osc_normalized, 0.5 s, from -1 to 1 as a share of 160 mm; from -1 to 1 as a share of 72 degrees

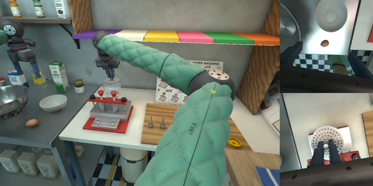R 871 106 235, 34 7 -94, 19 -98 0, 13. L 674 459 270, 0 0 -100, 0 -100 0, 110. Base. Camera 202 -290 551, 83 28 -49, 32 -95 1

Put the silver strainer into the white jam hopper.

[0.002, 0.007, -0.127, 0.000, 0.000, 0.000, 0.87, 0.002, -0.001, -0.001, 0.000, 0.000, 0.000, -1.00, 0.000, 0.000, 0.000]
